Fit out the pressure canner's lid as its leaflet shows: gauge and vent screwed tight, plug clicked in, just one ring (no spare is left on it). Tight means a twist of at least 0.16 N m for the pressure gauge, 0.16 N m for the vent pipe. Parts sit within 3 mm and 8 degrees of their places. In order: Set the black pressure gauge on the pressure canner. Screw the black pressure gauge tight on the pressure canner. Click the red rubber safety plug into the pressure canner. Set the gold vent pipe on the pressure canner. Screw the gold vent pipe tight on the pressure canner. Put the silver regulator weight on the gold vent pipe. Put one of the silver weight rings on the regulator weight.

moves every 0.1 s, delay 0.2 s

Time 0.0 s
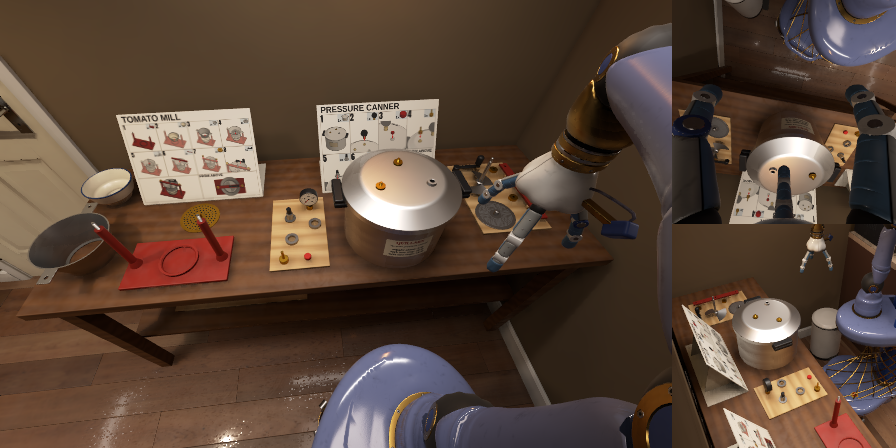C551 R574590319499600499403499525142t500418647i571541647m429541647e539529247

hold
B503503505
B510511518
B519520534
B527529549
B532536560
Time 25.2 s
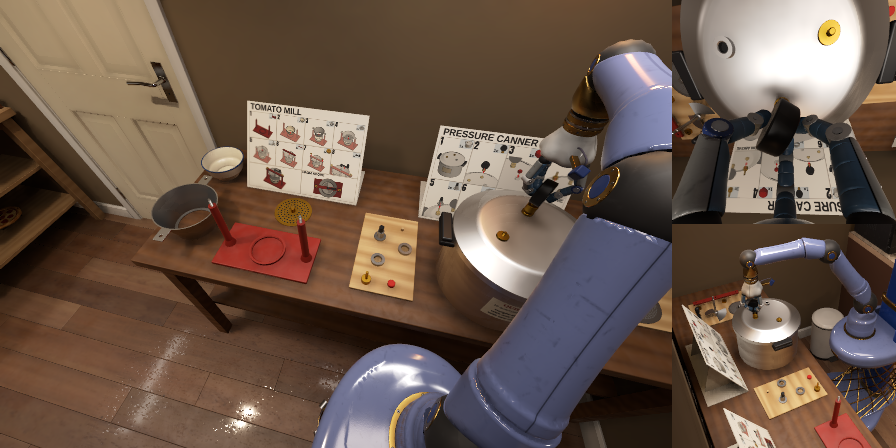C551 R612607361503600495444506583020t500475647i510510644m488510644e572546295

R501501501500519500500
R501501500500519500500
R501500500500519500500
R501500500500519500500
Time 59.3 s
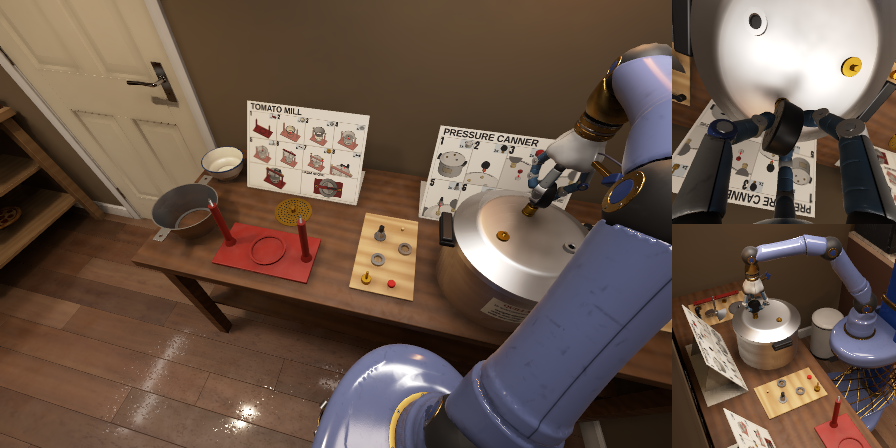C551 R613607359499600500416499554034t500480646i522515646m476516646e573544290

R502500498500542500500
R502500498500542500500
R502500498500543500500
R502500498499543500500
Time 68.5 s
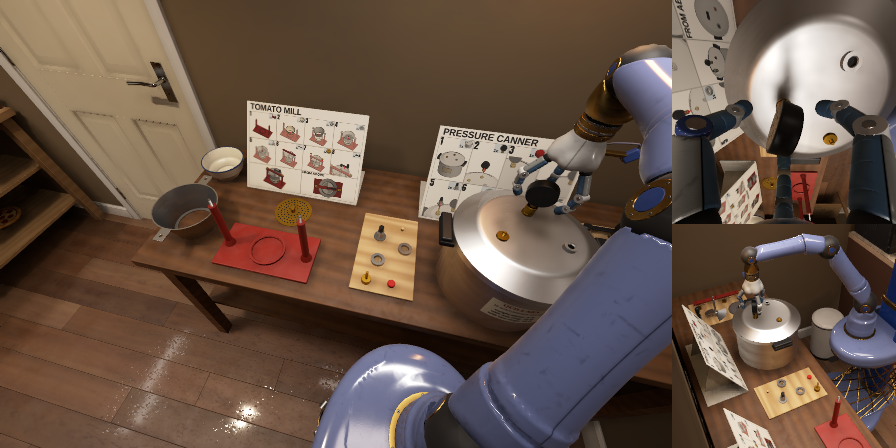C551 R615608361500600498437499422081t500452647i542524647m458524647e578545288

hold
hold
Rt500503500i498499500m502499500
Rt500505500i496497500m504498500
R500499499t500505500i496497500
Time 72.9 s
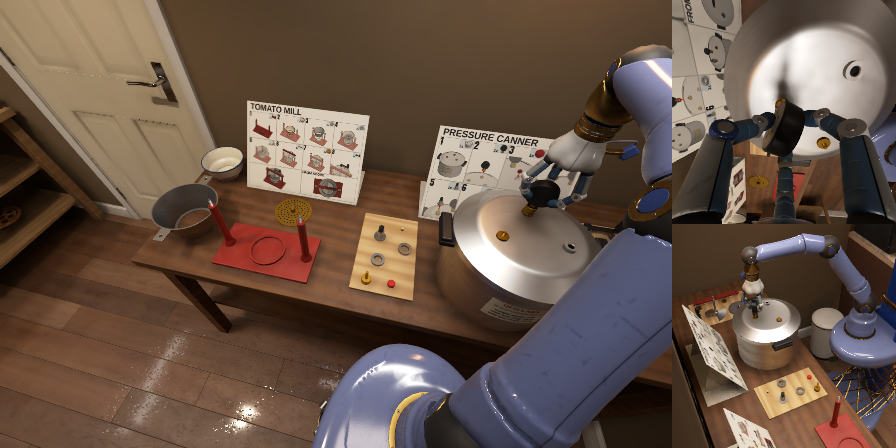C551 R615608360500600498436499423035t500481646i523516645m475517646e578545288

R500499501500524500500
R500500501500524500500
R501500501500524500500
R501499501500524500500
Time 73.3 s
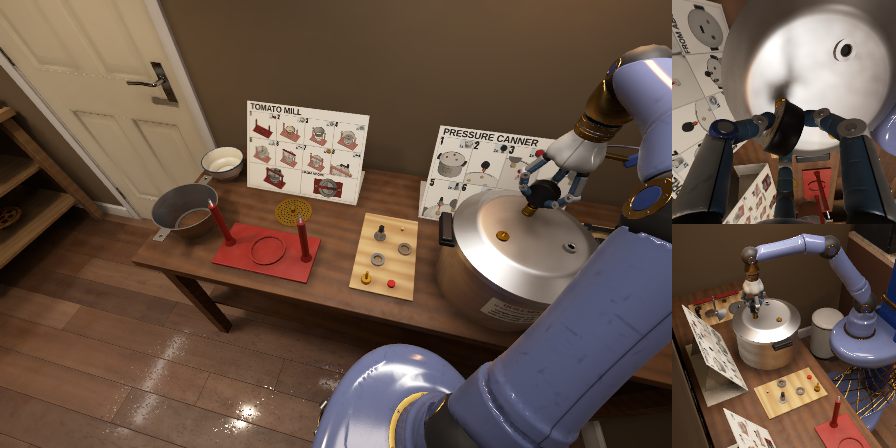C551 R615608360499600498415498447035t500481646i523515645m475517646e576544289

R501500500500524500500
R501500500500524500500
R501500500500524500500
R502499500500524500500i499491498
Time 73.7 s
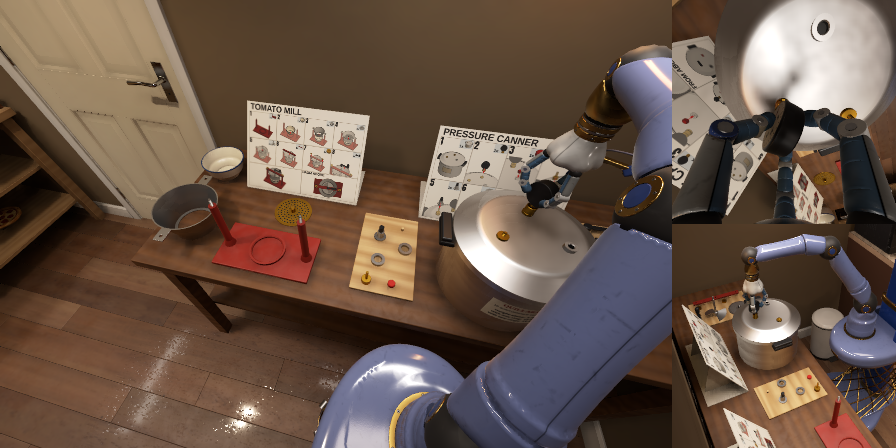C551 R615608359499600499402498480035t500481646i523515645m475516646e575544289

R502499500500524500500
R502499500500524500500t500510495
R502499499500525500500
R502500499500525499500
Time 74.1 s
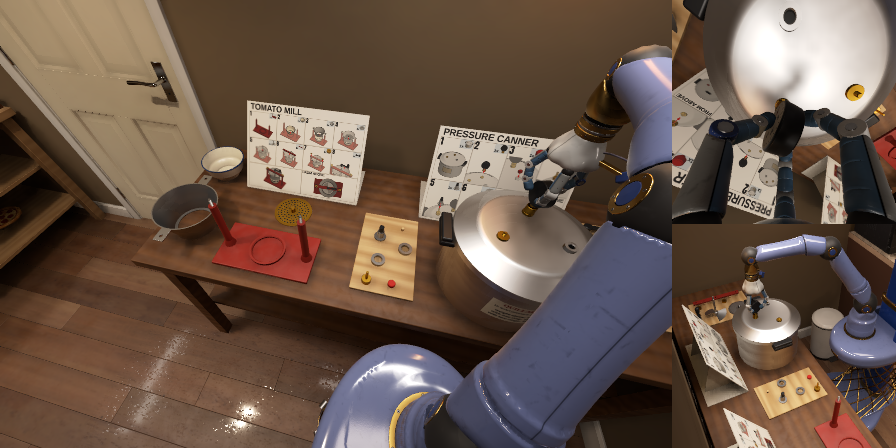C551 R614608359498600499401498515035t500481646i523515645m475517646e574544290

R502500499500524499500
R502499499500524500500
R502499498500524500500
R502499498500524500500
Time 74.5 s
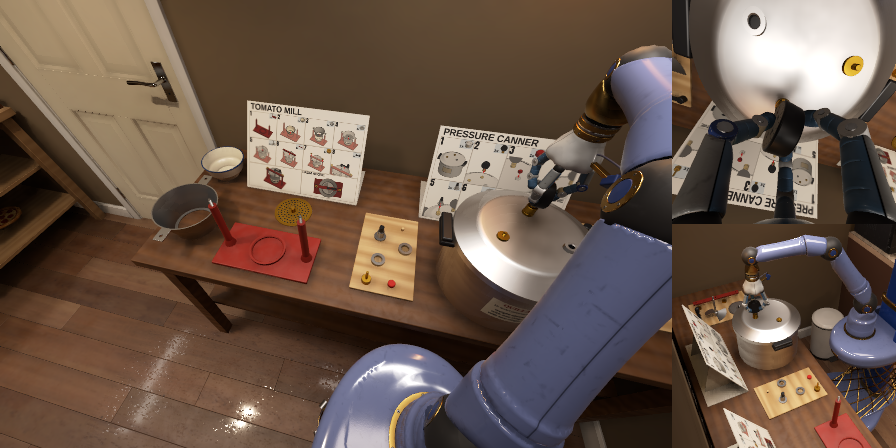C551 R614608359498600500413499550035t500481646i523516645m475517646e573544290

R502499498500524500500
R502499498499524500500
R501499498499525500500
R501499498500525500500
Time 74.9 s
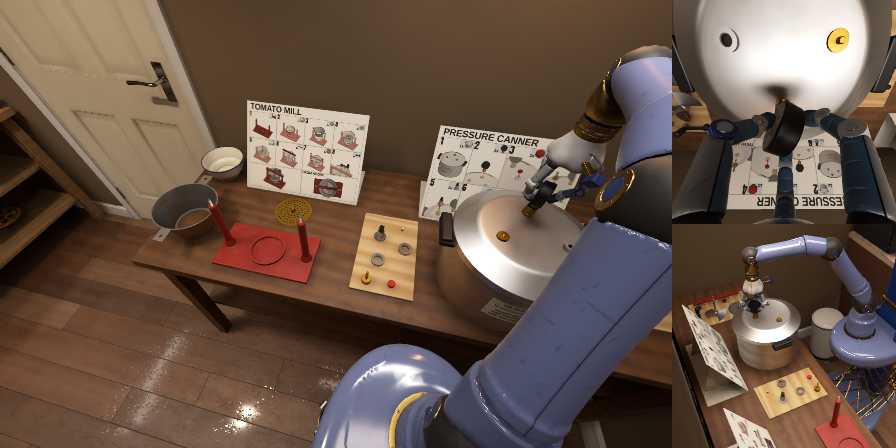C551 R613608359498600501436498577035t500481646i523516645m475517646e571544291

R501499497500524500500
R501499497500524500500
R501499497499524500500
R502499497499525500500
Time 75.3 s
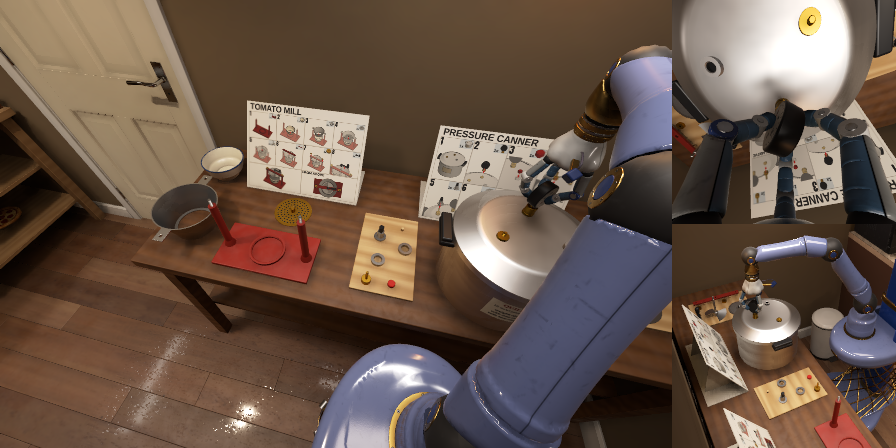C551 R613608360499600501468498595035t500481646i523516645m475517646e570543291

R501499498500524500500
R501499497500524500500
R501499497499524500500
R500499497499524500500
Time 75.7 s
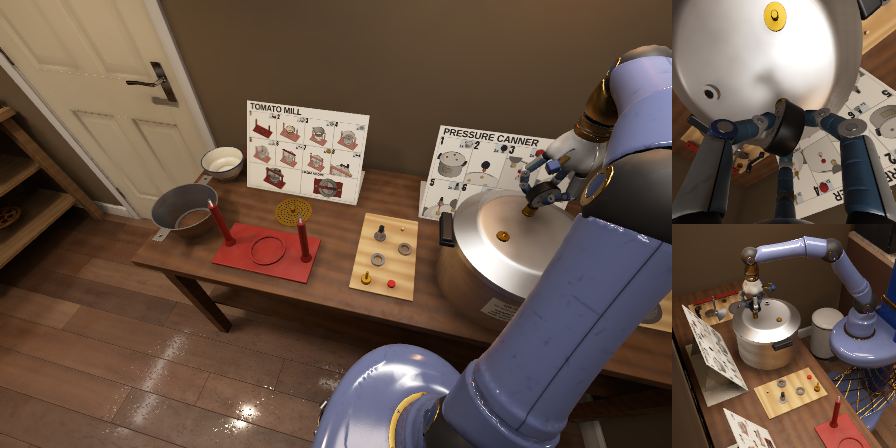C551 R612608360499600502503498600035t500481646i523516645m476517646e569543292

R500499497500524500500
R500499497500525500500
R500499497500525500500
R500498497499524500500
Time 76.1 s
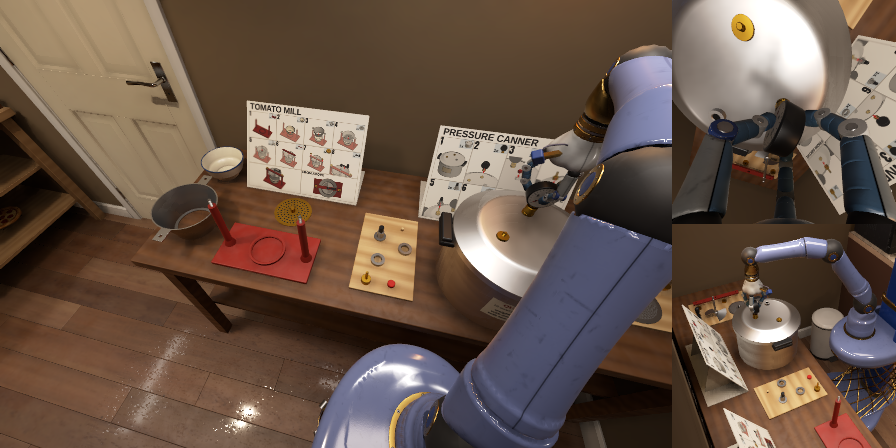C551 R612608361500600502538498592035t500481646i523516645m476517646e568543293

R500498498499524500500
R500499498500524500500
R500498498500524500500
R499498498500525500500
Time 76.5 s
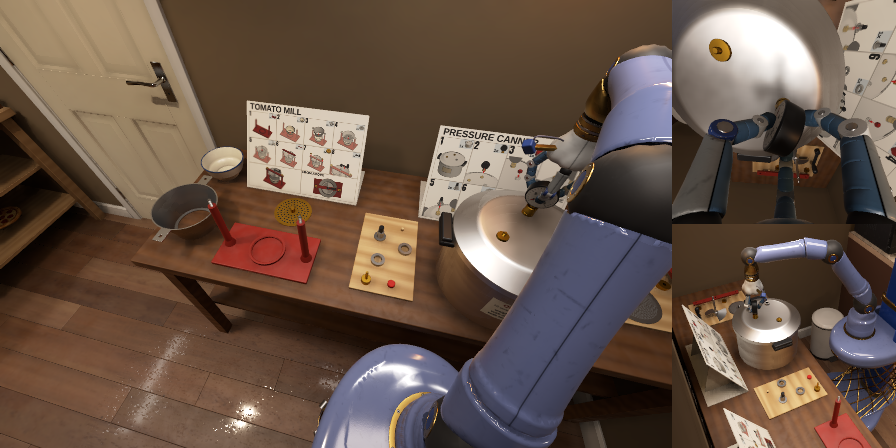C551 R612608361501600502568499573035t500481646i524516645m476517646e567544294

R499498498500525500500
R499498498500524500500
R499498498500524501500
R499498498500524501500
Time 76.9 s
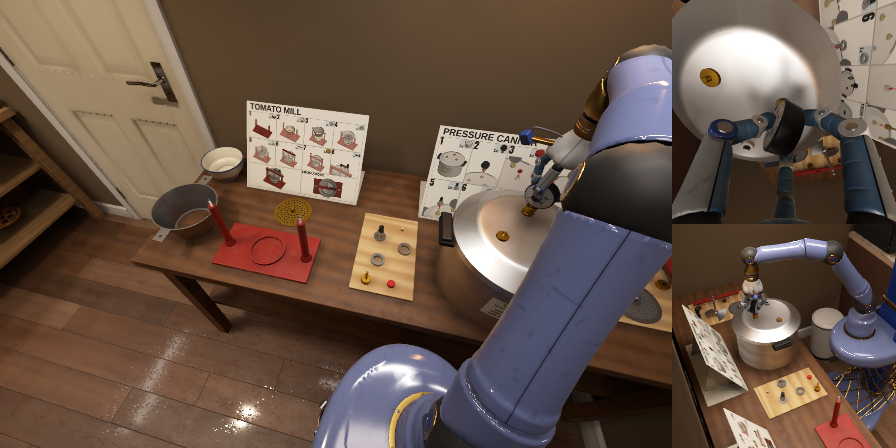C551 R613608362501600502590498544035t500481646i524515645m476517646e565544295

R499498499500524500500
R499498499500524500500
R499498499500524500500
R498499499500524500500
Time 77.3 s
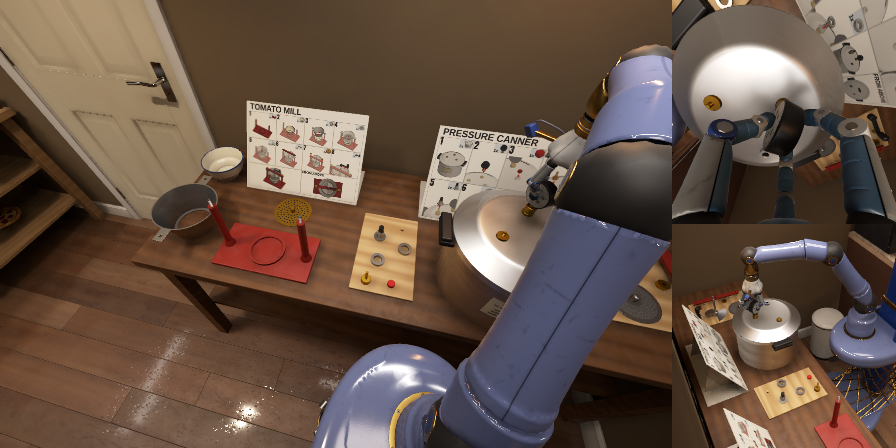C551 R613608362501600501600499509035t500481646i524515645m476517646e565544296

R499499498500524500500
R499498499500524500500
R499498499500524500500
R498499499500524500500
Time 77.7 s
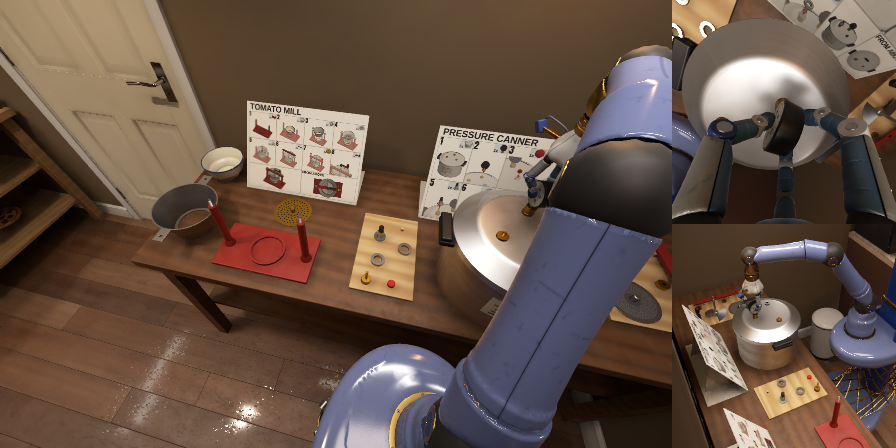C551 R614608362502600501596499473035t500480646i524514645m476517646e563544297

R498499500500524500500
R499498500500524500500
R499498500500524500500i497492499m498491499
R499499500500524500500
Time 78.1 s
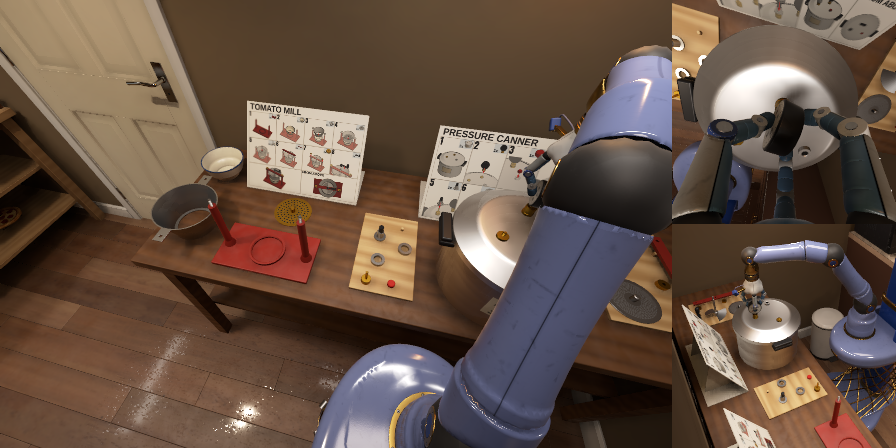C551 R614608362502600500581499441035t500480646i524514645m476517646e562545298

R499499500500523500500
R499499500500524500500
R499499501500524500500
R499499501500523500500
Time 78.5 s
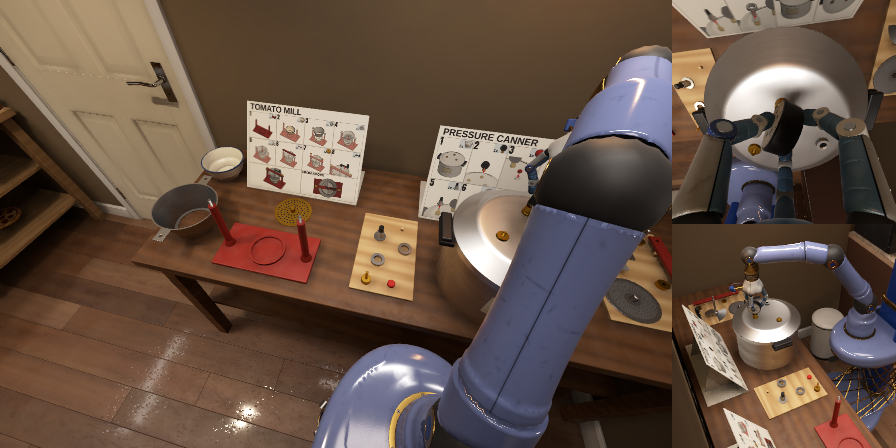C551 R615608362502600499551499414035t500480646i523514646m476516646e561545299

R499499501500524500500
R499499500500524500500
R500499501500523500500
R500499501500523500500
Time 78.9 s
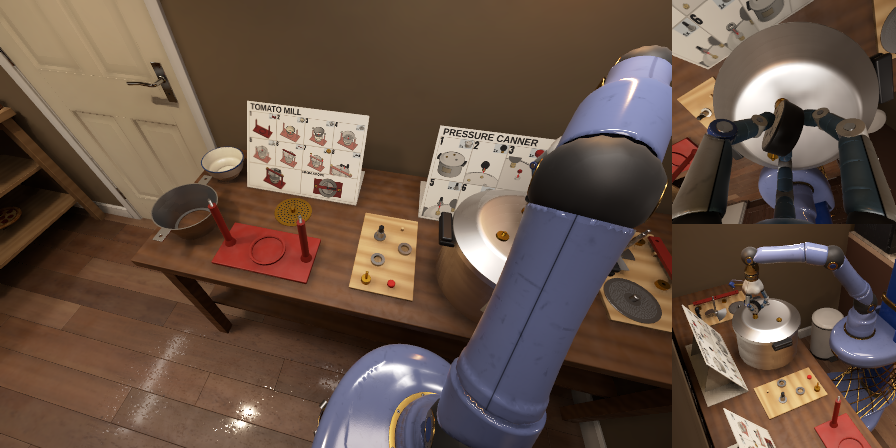C551 R615608362502600499521498402035t500480646i523515646m475516646e560545300

R500499501500524500500
R500499501501524500500
R500499501501524500500
R500499501500524500500
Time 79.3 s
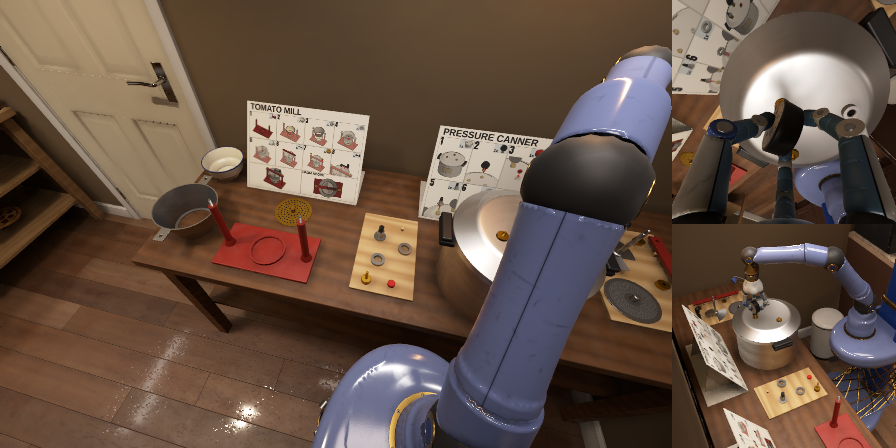C551 R615608361501600498485498401035t500480646i523515646m475516646e559546301

R500498501500524500500
R500498501500522500500
R501498501500518500500
R501498501500514500500
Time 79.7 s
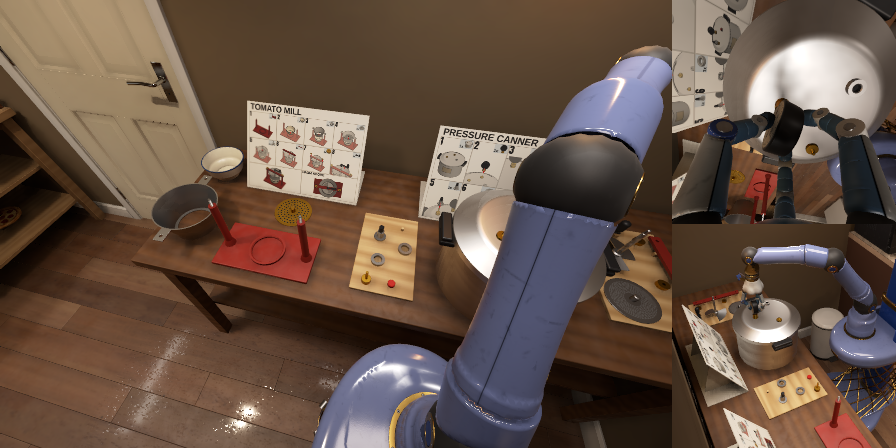C551 R615608360500600498452499412035t500480646i523514646m475517646e557546302

R501499501501508500500
hold
R500500500500500500500
hold
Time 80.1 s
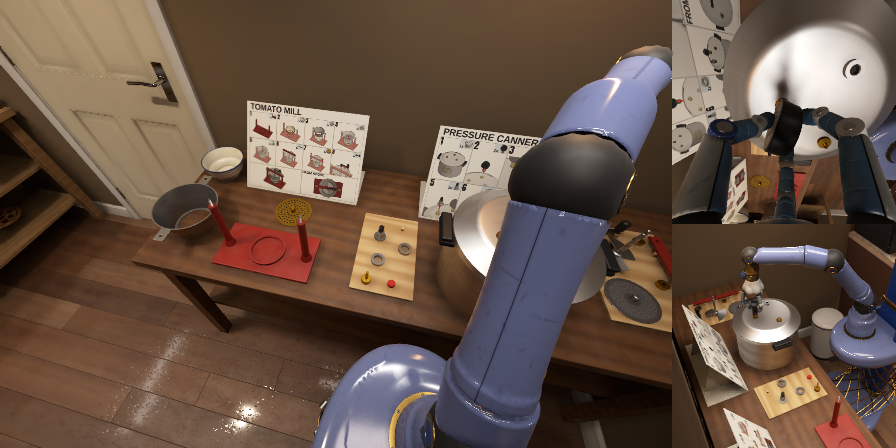C551 R615608360500600499438499422035t500480646i524513646m476518646e557546303

hold
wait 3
R501500500500502500500
R501500500500503500500
R501500500500504500500t501510496i497494498
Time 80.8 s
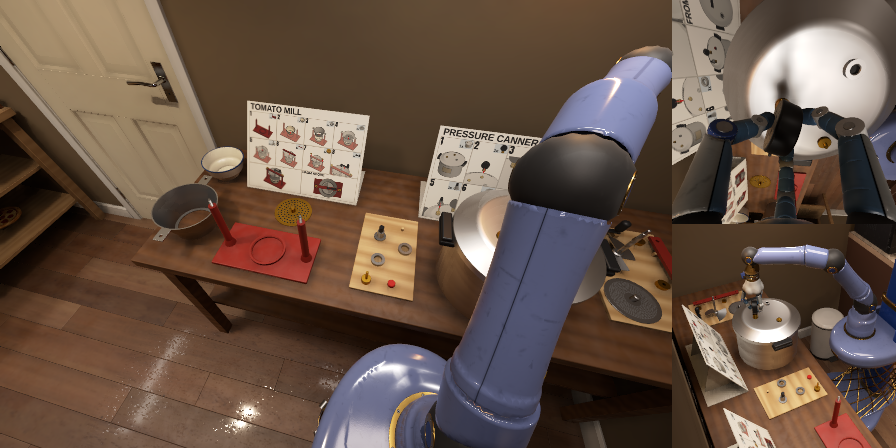C551 R615608360500600498438498422035t500480646i524513646m476518646e557546303

R501500500500504500500
R501500500500503500500
R501500500500503500500
hold
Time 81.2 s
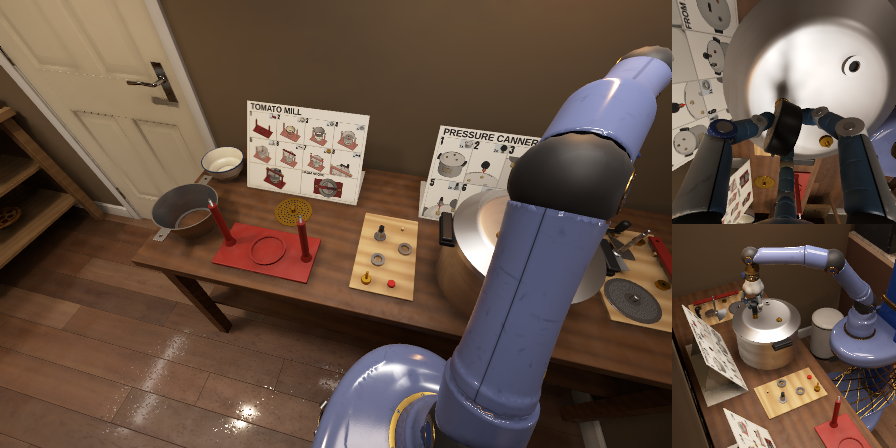C551 R615608360500600498435498424035t500480646i524513646m476518646e557547303

R501500500500502500500e498502504
R501500500500502500500e497503504
R501500501500502500500e498502503
R501500500500502500500e498502503
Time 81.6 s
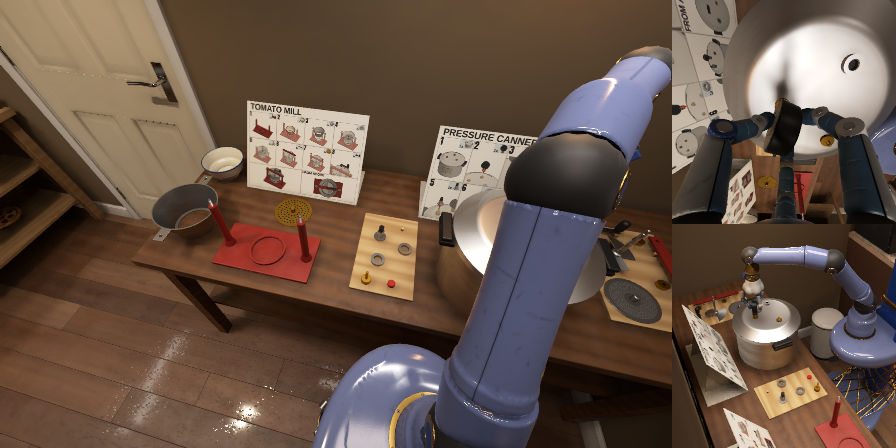C551 R615608360500600498433499426035t500480646i524513646m476518646e556547304

R501500500500502500500e498502503
R501500500500502500500e499502503
R501500500500502500500e499501502
R501500500500502500500e499501502
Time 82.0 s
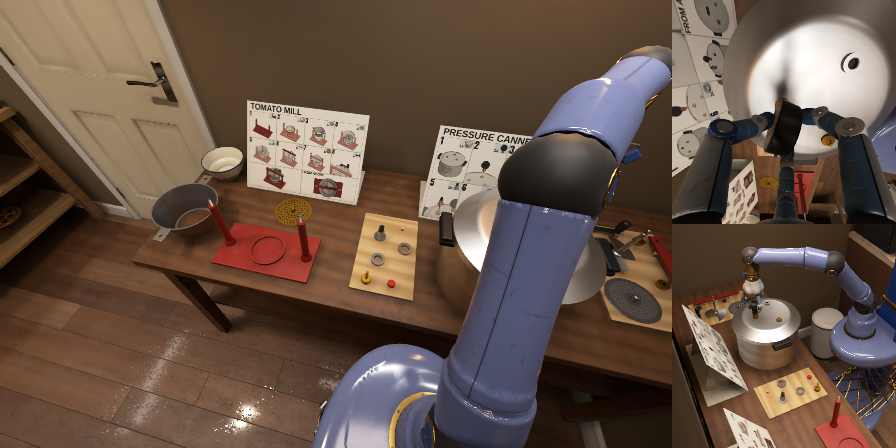C551 R615608360500600498432499427035t500480646i524513646m476519646e555548305

R501500500500503500500e498502503
hold
R500500500500499500500
hold
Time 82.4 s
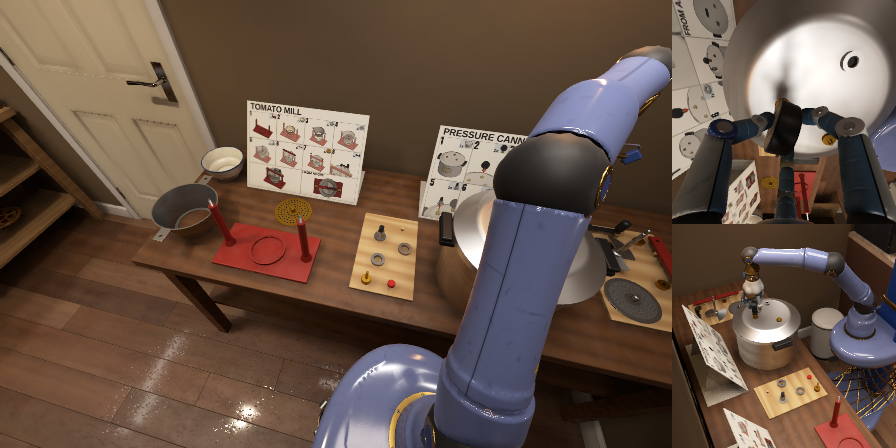C551 R615608360500600498431499428035t500480646i524513646m477519646e554548305

R501500500
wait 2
Rt500506498i498497499m499494499
Rt500501500i500499500m500499500
Rt500499500i501500500m499500500
Rt500499500i502500500m498500500
Rt500498500i502501500m497500500
Rt500497500i503501500m497500500
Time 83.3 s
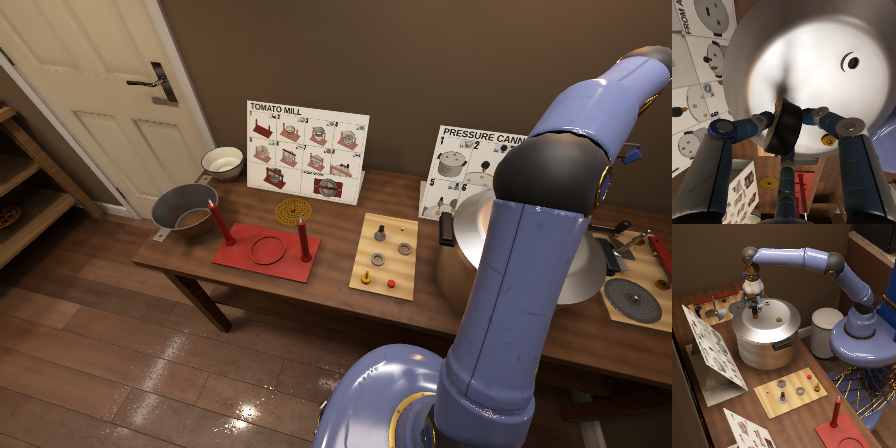C551 R615608360500600498432499427038t500478647i525514646m476520646e554548305

Rt500489499i507504500m491502500
Rt500483499i511506500m484504500
Rt500481500i514508500m477507500
Rt500484500i512507500m485506500
Ri507504500m495502500
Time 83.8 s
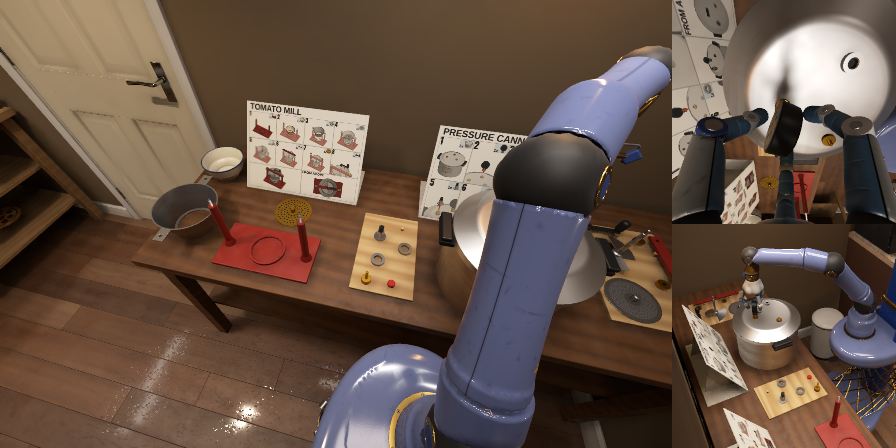C551 R615608360500600498432499427062t500464646i533519646m464523646e554548305

Rt500496500i502502500m502499500
Rm504498500
Rm504498500
hold
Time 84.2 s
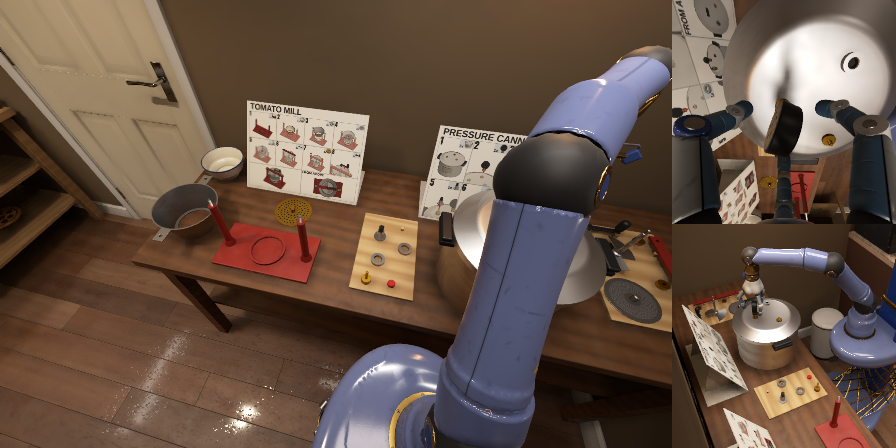C551 R615608360500600498431499427083t500452646i542524646m455526646e554548305

hold
R500499500500489500500
R500499500500476500500
R500500500500462500500
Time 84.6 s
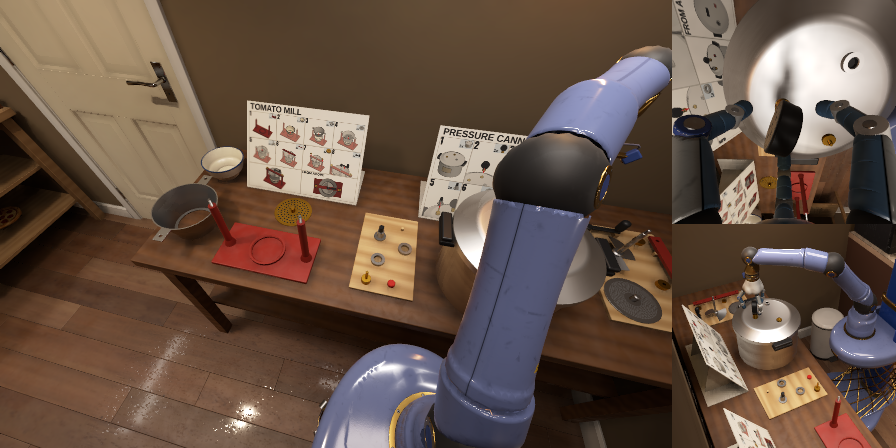C551 R615608360500600498437499423080t500452646i542524646m458524646e555548305

R499500500500452500500
R500500500500448500500
R500500500500447500500
R500500501500446500500
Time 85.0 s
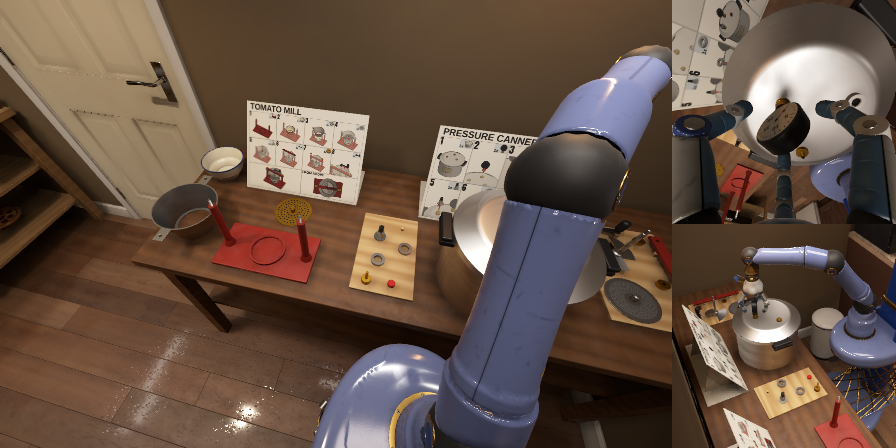C551 R615608361501600498498498400080t500452646i541524646m458524646e557547303

R500500500500446500500
R500500500500447500500
R500500500500446501500
R500500499500446501500
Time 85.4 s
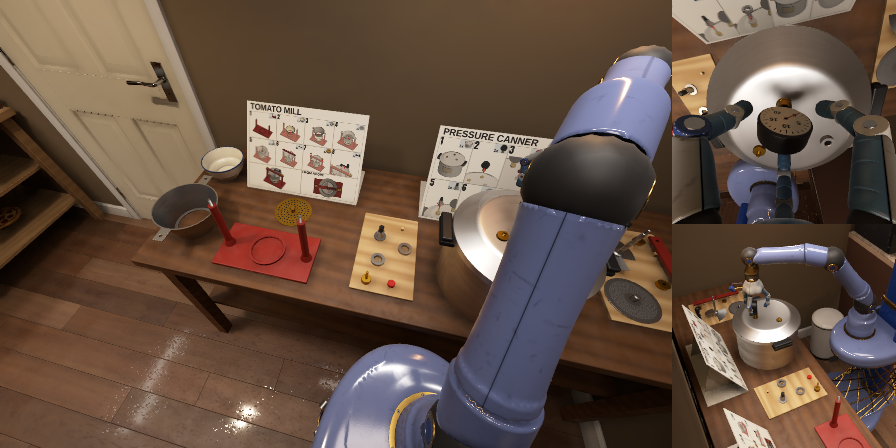C551 R614608362502600499572498430080t500452646i541524646m458524646e560545300

R500500499500446500500
R500499500500446500500
R500499500500446500500
R501500500500447500500
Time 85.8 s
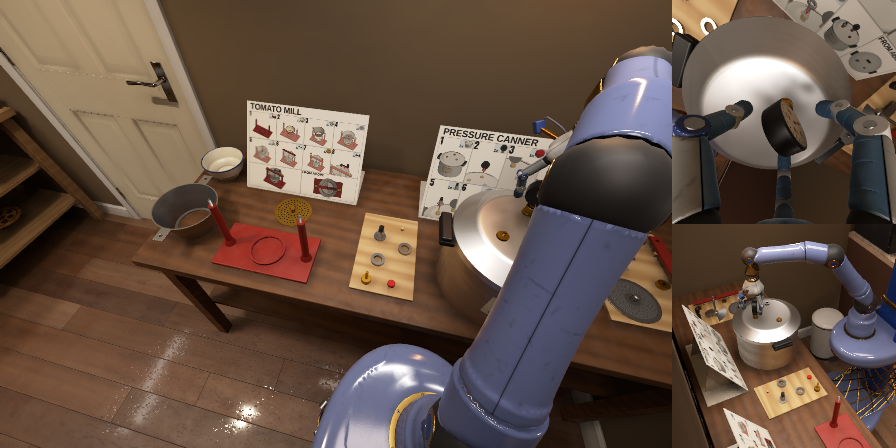C551 R613608362502600501600498506080t500452646i541524646m458524646e563544298

R500500499500448500500
R500500499500458500500
R499499499500470501500
R499500500500484501500
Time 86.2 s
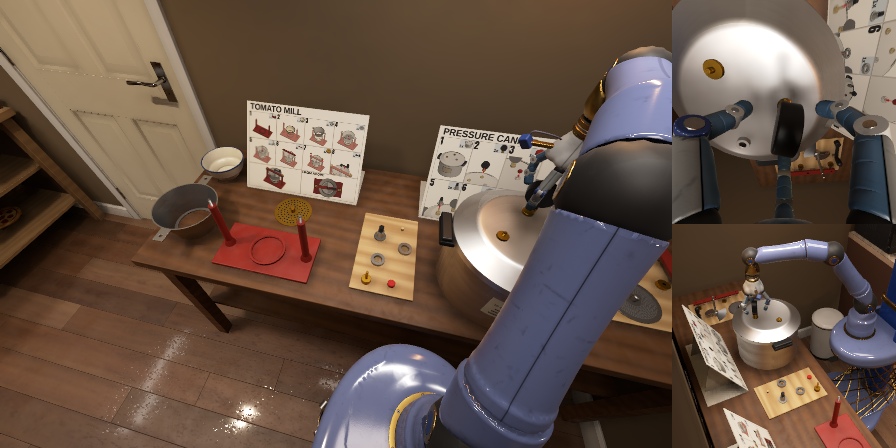C551 R612608361501600502570498571080t500452646i541524646m458524646e565543295

R500500500500495500500
hold
hold
R500499501t500503500i498498500m502498500
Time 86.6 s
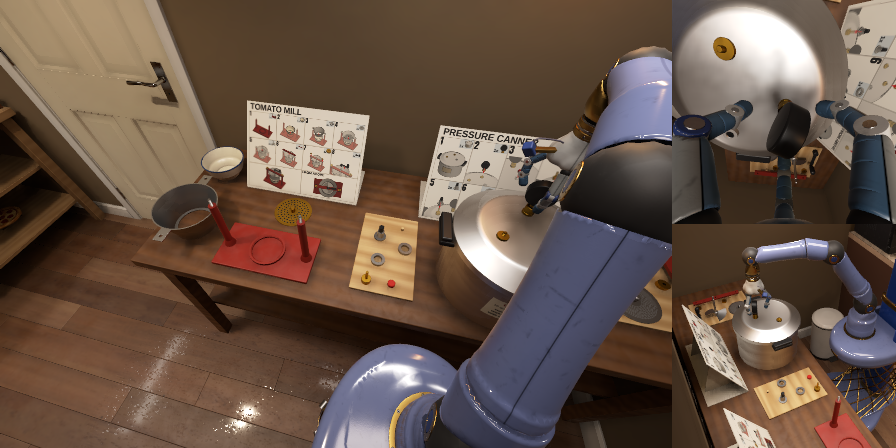C551 R612608361500600502559498581080t500452646i541524646m458524646e565543295

R500499502t500505500i496497500m504497500
R501499502500500501500t500505500
R501498501t500505500i496498500m504498500
Rt500505500i496498500m504498500
Rt500505500i496498500m504498500
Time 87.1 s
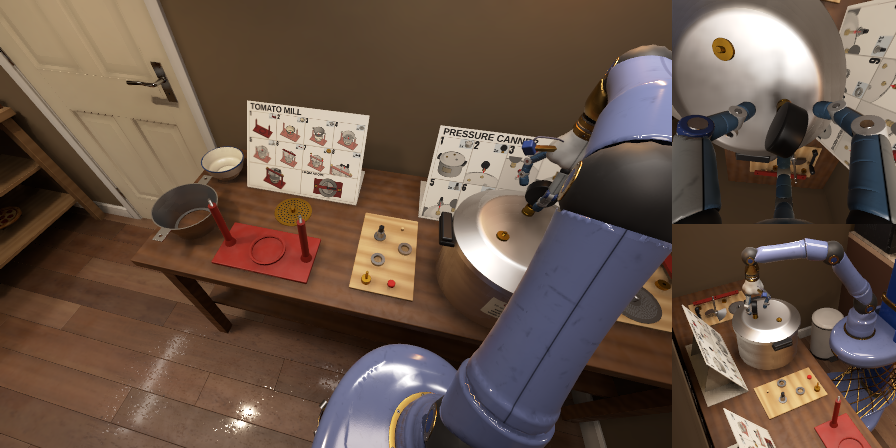C551 R612608361499600502559499581072t500457646i538522646m462522646e566544295

R500500500t500505500i496498500m504498500
Rt500505500i496498500m504498500
Rt500505500i496498500m504498500
Rt500505500i496497500m504498500
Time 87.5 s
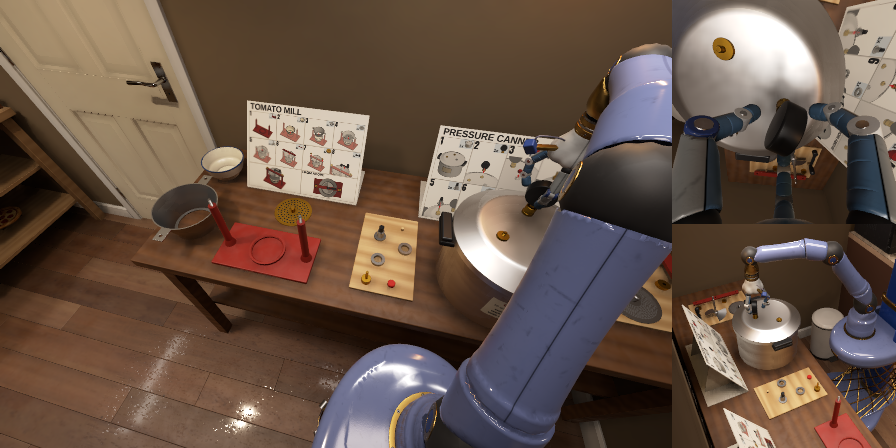C551 R612607361499600502559499581061t500463646i534520647m466520646e566544295

Rt500505500i496497500m504498500
Rt500505500i501500500m499500500
Rt500505500i501500500
Rt500505500
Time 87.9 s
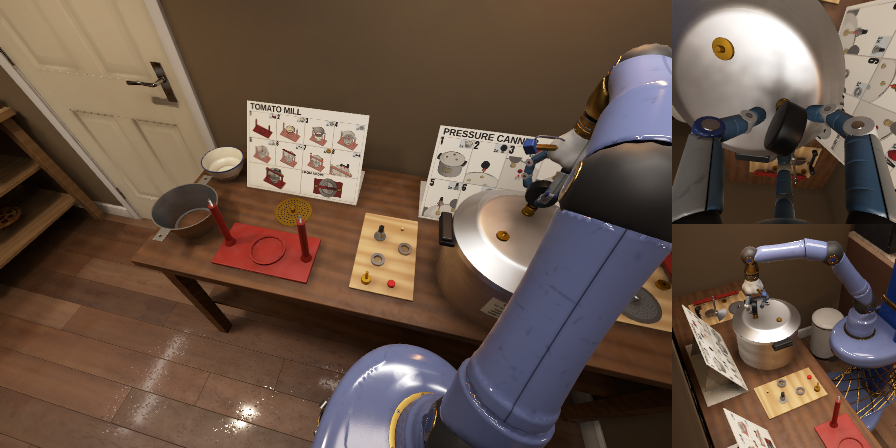C551 R612607361499600502559499581052t500470646i531518647m469518646e566544295

Rt500505500
Rt500504500
Rt500504500
Rt500504500
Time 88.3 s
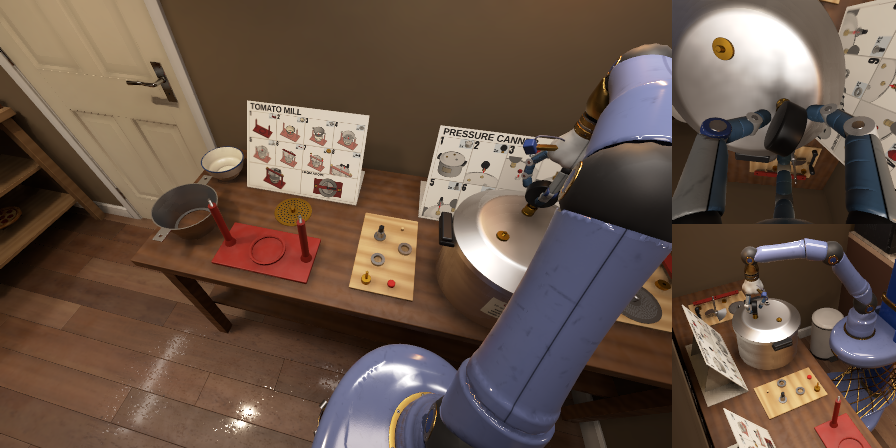C551 R612607361499600502559499581050t500476646i532519647m467519646e566544295

Rt500504500
Rt500504500
Rt500504500
Rt500502499i496497499m504498499
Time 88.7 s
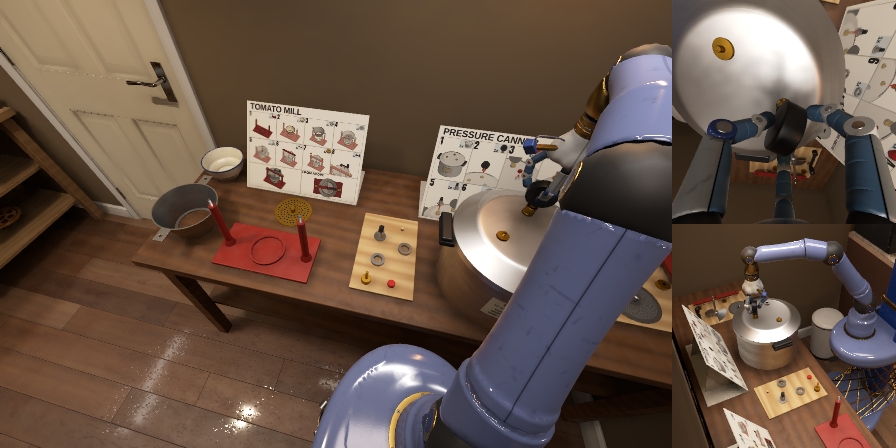C551 R612607361499600502559499581046t500482647i532519647m467519646e566544295

Rt500506497i489494497m510494498
Rt500510495i484490495m515491496
Rt500511495i485490495m514491496
Rt500514494i490490496m511490496
Ri494489497m506490497
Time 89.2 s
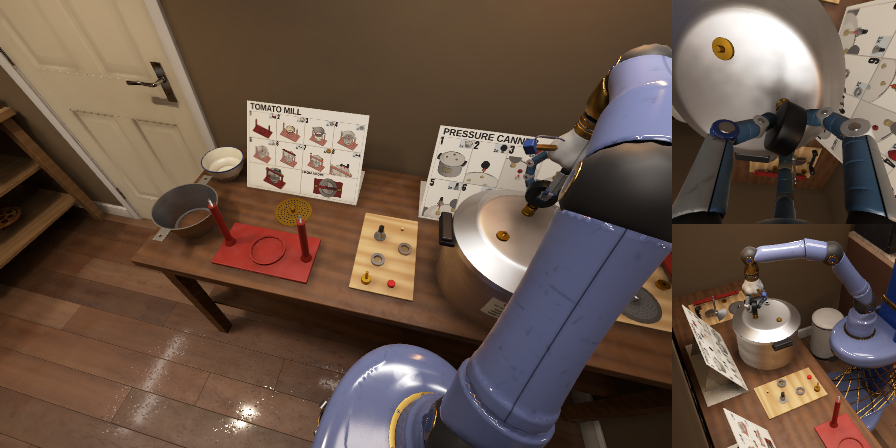C551 R612608361499600502559499581035t500482646i523517645m476517645e566544295

hold
Rt500513494i495488497m505489497
hold
Ri496487497m504488497
hold
R499500500500502500500
R500500500500505500500i497487497m503488497
R500500499500506500500
R499500499500506500500t500514494m501487498
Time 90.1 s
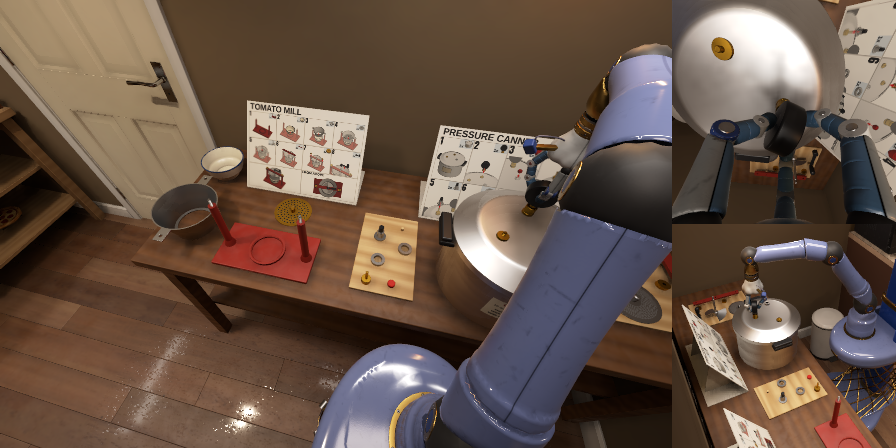C551 R612608361499600502561499579034t500482646i523516645m477517645e566544296

R499500499500506500500
R499500499500506500500i497490498m500485498
R499500499500505500500
hold
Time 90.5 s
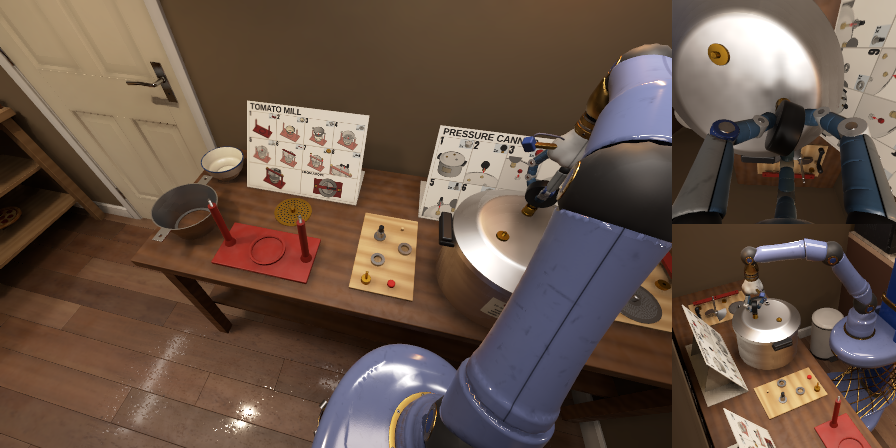C551 R612608361500600502567499574034t500482647i524514645m478518645e565544296

R498500500500503500500
R498500500500503500500
R498500500500503500500
hold
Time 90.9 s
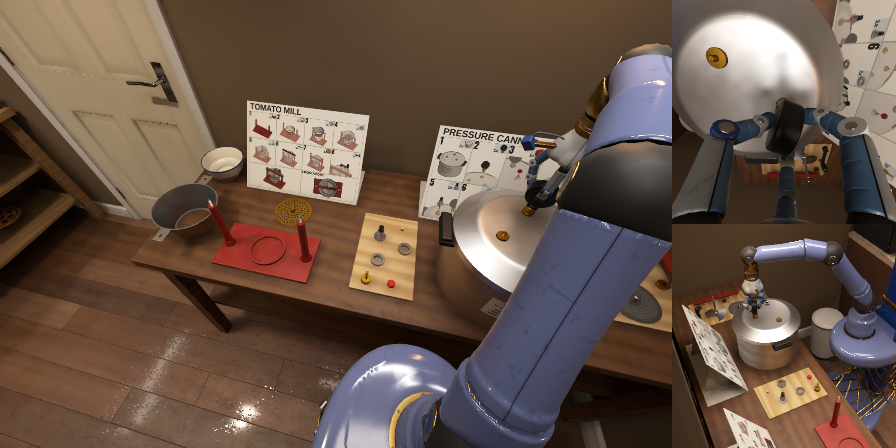C551 R612607362500600502570499571034t500482647i525514646m478519645e565544296

R498500500500503500500
hold
R498499500500503500500
R498499500500503500500
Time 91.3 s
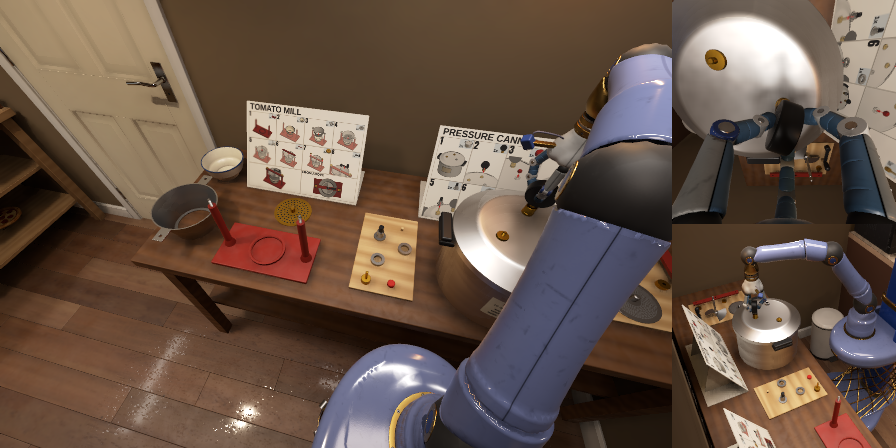C551 R612607362500600502572499569034t500481647i525513646m478519645e565544296

R499500500500499500500
hold
hold
Rt501515493i496491497m499485497
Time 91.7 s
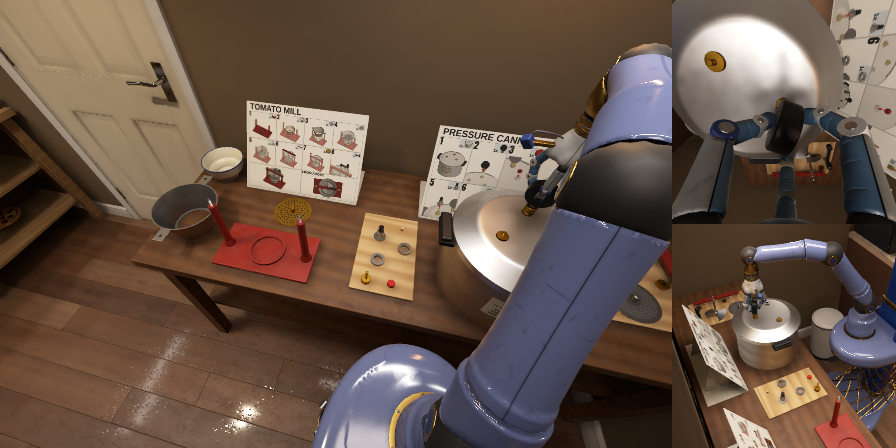C551 R613607362500600502572499570034t500481647i525514646m478518646e565544296

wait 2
R499499500500502500500
hold
R499500500500502500500
R499499500500502500500
